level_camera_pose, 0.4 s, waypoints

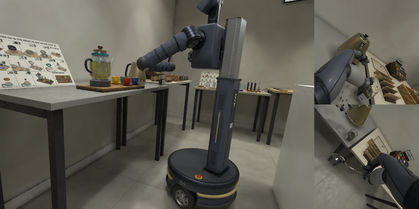R 338 -117 1747, 12 98 16, -97 8 21, 0, tips 14 42 124, 24 52 125, 6 54 126, -10 43 56, -22 42 51. L 18 -34 1592, 7 14 99, 99 7 -8, 46, tips 15 -16 124, 24 -77 125, 6 -78 126, -10 -40 66, -22 -39 60. Base. Camera 931, 1 19 98, 100 -7 0
R584471687512598516403508521000t500500500i500500500m500500500r500500500l500500500 L504491648507514599599507492046t500500500i500500500m500500500r500500500l500500500 B500500500

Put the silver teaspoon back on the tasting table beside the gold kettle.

Rt502514495i497491496m500493497 L512499648500524597600500500046t501500500l501500500
